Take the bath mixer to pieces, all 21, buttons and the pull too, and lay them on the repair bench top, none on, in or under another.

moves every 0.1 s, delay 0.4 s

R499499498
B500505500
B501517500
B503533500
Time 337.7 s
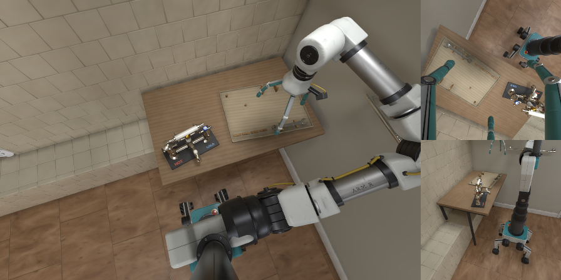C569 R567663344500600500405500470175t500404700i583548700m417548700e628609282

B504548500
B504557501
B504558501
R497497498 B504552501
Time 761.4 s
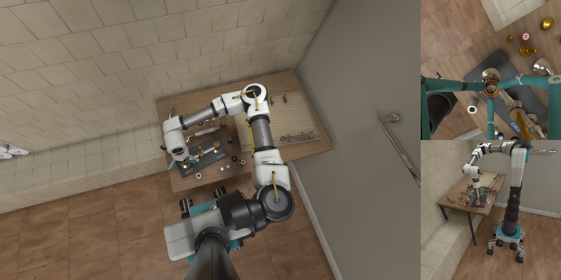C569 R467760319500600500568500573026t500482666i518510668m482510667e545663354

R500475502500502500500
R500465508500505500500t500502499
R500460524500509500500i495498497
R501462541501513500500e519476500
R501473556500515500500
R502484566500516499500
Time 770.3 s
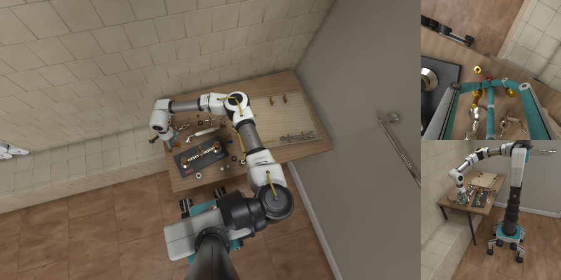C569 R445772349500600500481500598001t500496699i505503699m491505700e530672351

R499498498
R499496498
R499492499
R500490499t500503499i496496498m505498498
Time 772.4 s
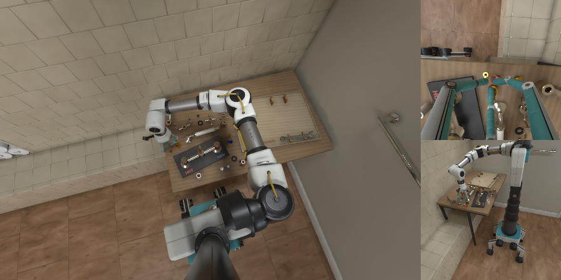C569 R444762340500600500532500595012t500487700i511507700m489506700e530667352

hold
hold
R499503499t500499500i501501500m499501500
R499508498
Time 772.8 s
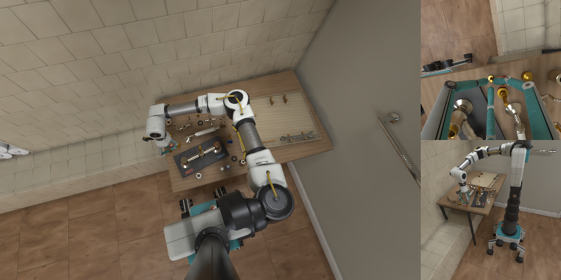C569 R444765338500600500543500590013t500487700i511506700m489506700e529669351

R499513498i501500500
R499515498
R500514499
R500511500
hold
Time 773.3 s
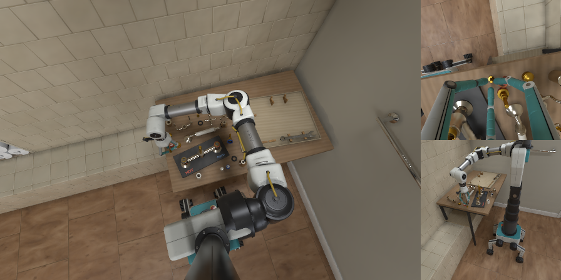C569 R444767338500600500543500590015t500486700i512507700m488507700e529671351

hold
hold
Rt500504500i497498500m503498500
Rt500506500i495497500m505497500
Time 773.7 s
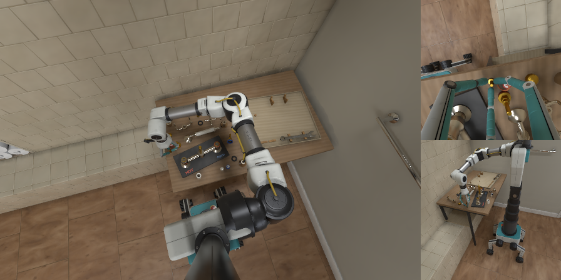C569 R444771338500600500543500590015t500486700i512507700m488507700e528673350

Rt500506500i495497500
Rt500506500i495497500m505497500
Rt500502499i498499499m502499499
Rt500505498i493496497m507496497
Rt500509496i487493494m513493494
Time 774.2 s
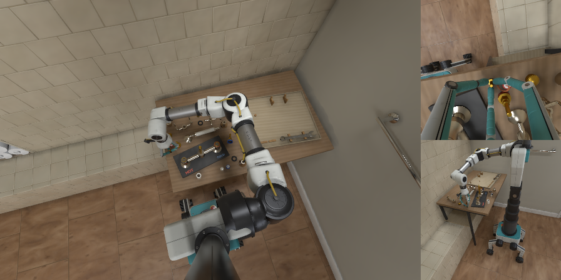C569 R444771338500600500543500590007t500491700i509505700m491505700e528673351

Rm512493495
Rt500508497i488494495
hold
hold
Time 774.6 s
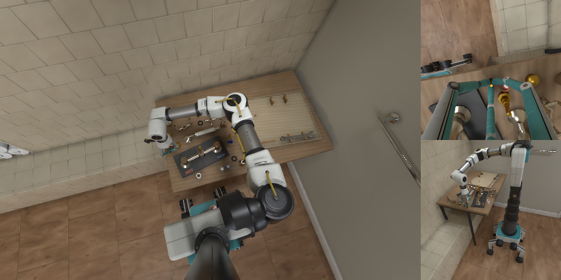C569 R444771338500600500543500590004t500493700i508504700m492505700e528673351

R499495499
R500489498
R501478494
R503470487
R506468471
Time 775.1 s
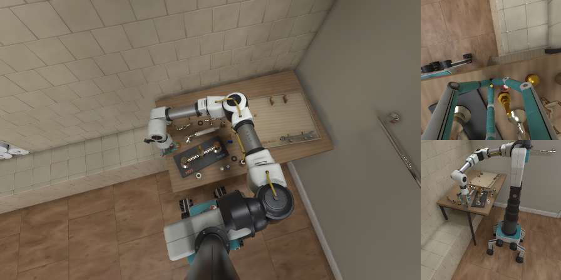C569 R444771338500600500543500590003t500493699i507504700m492505700e528673350

R510473454
R514485441
R516497437500500499500
R515511440
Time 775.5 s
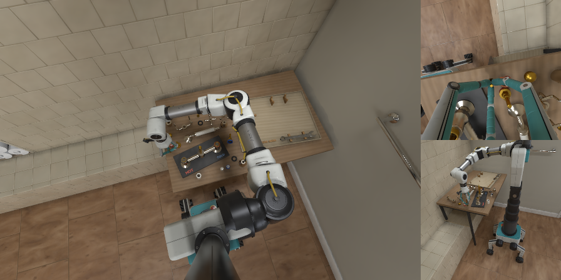C569 R445763334499600500543500590003t500494699i507504700m492505700e530669351

R513520447
R509526463
R505526478
R502521490
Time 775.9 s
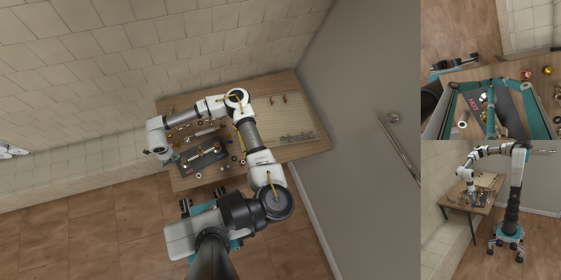C569 R450761315500600500543500590003t500494699i507504700m492505700e528668352

R500515496
R500508498
hold
hold
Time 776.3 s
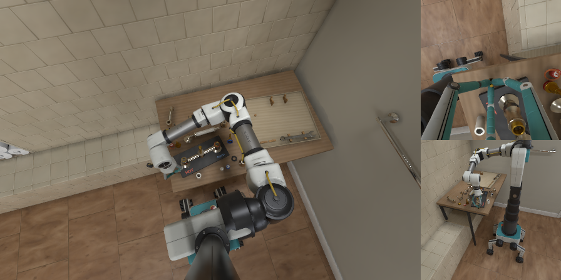C569 R452769306500600500543500590003t500494699i507504700m492505700e526674350

hold
Rt500505498i491496496m509495496
Rt500502499i497499499m503498499
Rt500499500i501500500m499500500
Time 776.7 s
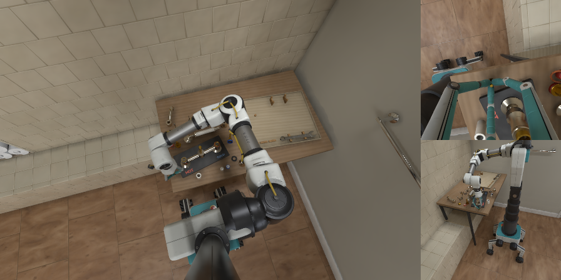C569 R452771305500600500543500590003t500493699i507504700m492505700e525675350

Rt500499500i501501500m499501500
Rt500498500i501501500m498501500
Rt500498500i502501500m498501500
Rt500494500i504503500m496502500
Rt500494500i505503500
Ri503502500
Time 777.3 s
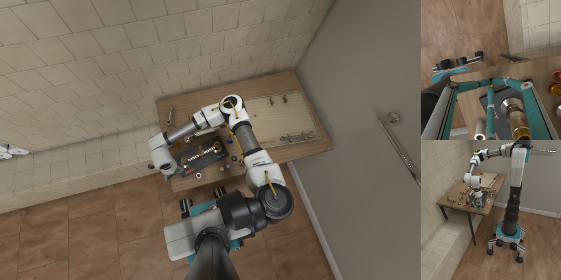C569 R452771305500600500543500590007t500491699i509505700m490506700e526675350

Rt500498500
hold
hold
R500498499
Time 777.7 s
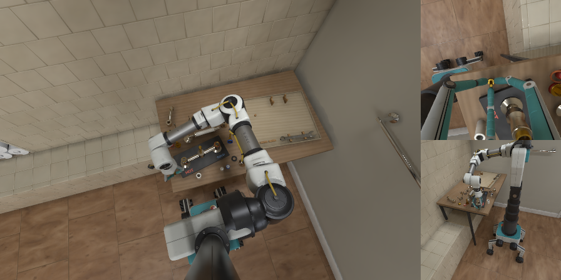C569 R452771305500600500543500590019t500484699i514508700m487508700e526675350

R500491499
R499482501500499500500
R498469507500493500500
R497460517500486500500
R495458534500478500500
R492462549500472500500
R490471561500469499500
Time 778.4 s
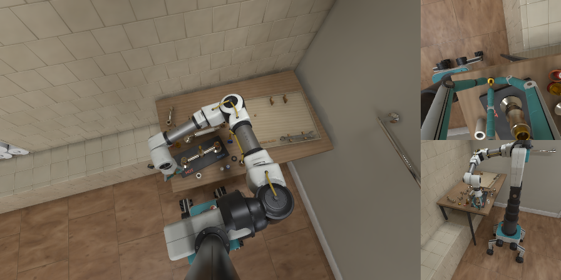C569 R452768306500600500543500590019t500484699i514508700m487508700e526672350

R489478565500467499500
R490486562500468499500
R492491554500470500500
R494498540501476500500
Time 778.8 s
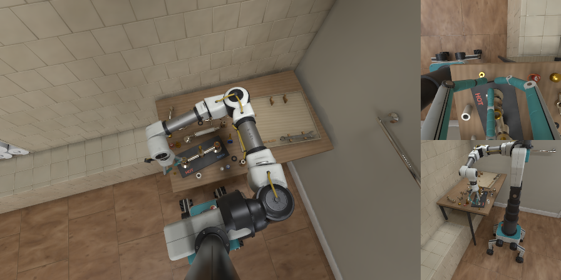C569 R451755318500600500519500598019t500484699i514508700m487508700e531663353

R496502526501481500500
R497503513
hold
R499500500500498500500
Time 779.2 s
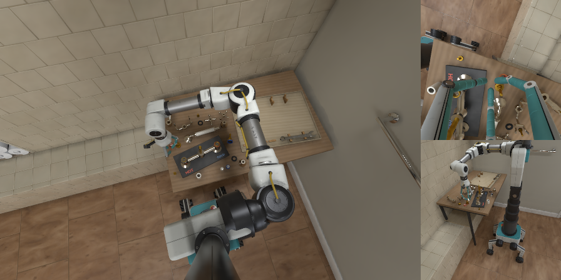C569 R447751338500600499483501599019t500484699i514508700m487508700e533660353

hold
hold
hold
Rt500505501i499500501m500500501
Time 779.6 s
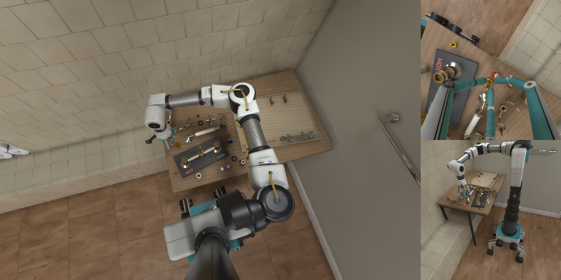C569 R447751343500600500471500596019t500484699i514508700m487508700e533661353

Rt500524502i497500505m502498505
Rt500556495i490499510m508495510
Rt500578478i491501511m506496511
Rt500566472i485497506m512492506
Rt500535479
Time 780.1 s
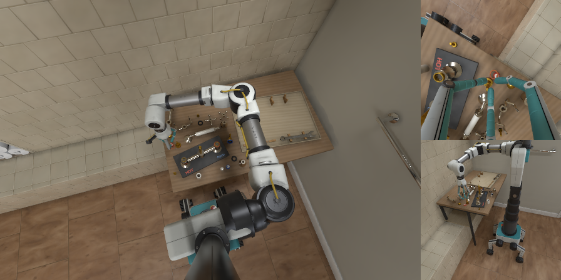C569 R447752343500600500470500595016t500488700i514508701m486508701e533661353

Ri493497500m506496500
Rt500498501i497497498m503500499
Rt500483512i500496490m503501491
Rt500453523i505497468m496505466
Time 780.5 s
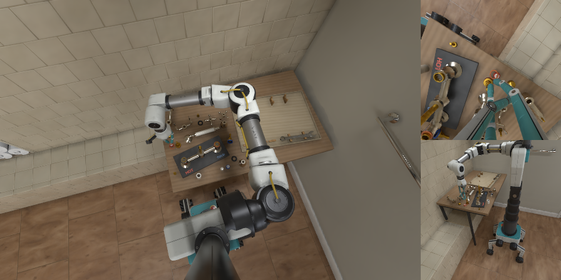C569 R447752343500600500470500595046t500573678i502509713m494502713e533661353

Rt500442520i510499444m488511444
Rt500445512i514502446m488511448
Rm489510476
Rt500481505i503503486m498505491
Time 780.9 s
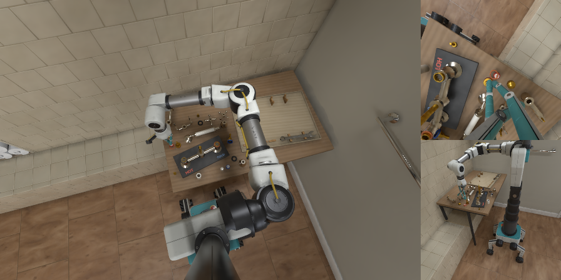C569 R447752343500600500470500595039t500566683i499507707m502495706e533661353

Rt500495501i502501497m496503496
Rt500497500
R499501499501504501500
R499506499501510501500
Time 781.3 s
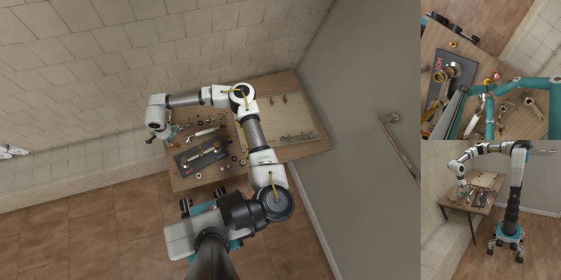C569 R447752343500600500470500595006t500503700i512508648m490506650e533661353

R499513498501520501500
R499521498500530500500e498509499
R498526498500538500500e496514498
R498530498500543500500e495518497
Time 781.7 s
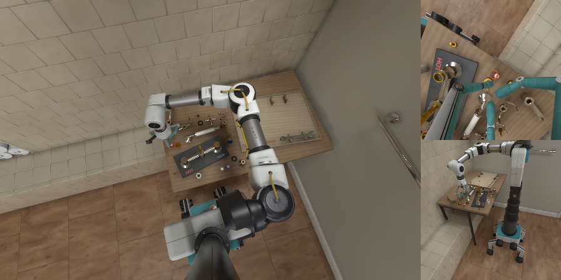C569 R447752343500600500472500596008t500500699i513508646m486508646e533661353

R498530497500543500500e497520497
R498528497500539501500
R499524498500530501500
R500521499
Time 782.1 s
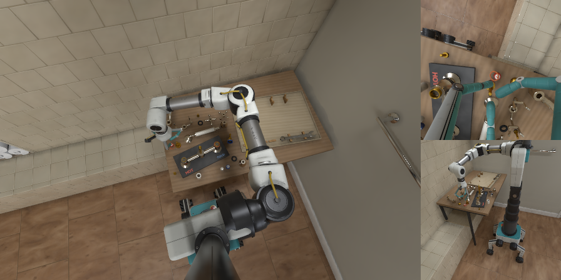C569 R446759343500600500506500600008t500500699i513508646m486508646e532665352

R500515499
R499508498501502500500
hold
hold
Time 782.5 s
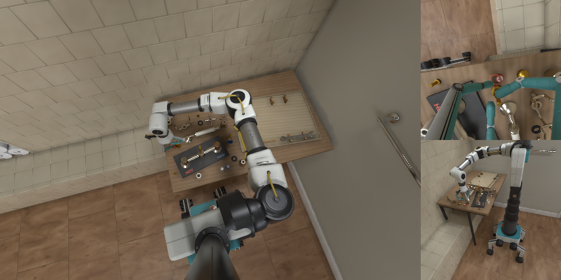C569 R446767342500600500544500590008t500500699i513508646m486508646e531670352

R500499499
hold
hold
R500501499
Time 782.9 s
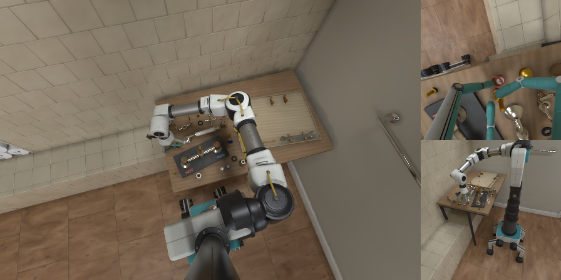C569 R446771342499600500550500587008t500500699i513508646m486508646e531672351

R500504499499500499500
R500506499
R500505499
R499504499
R499503499
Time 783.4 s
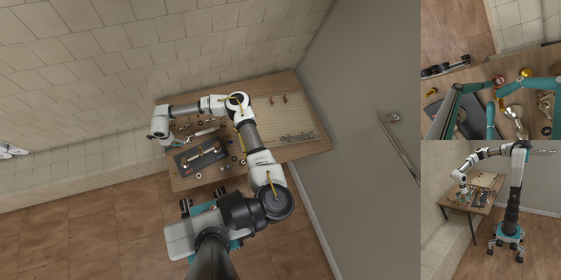C569 R446772342500600500550500587008t500500699i513508646m486508646e531672351

R499503498
R500503498
R500502498
R500503499
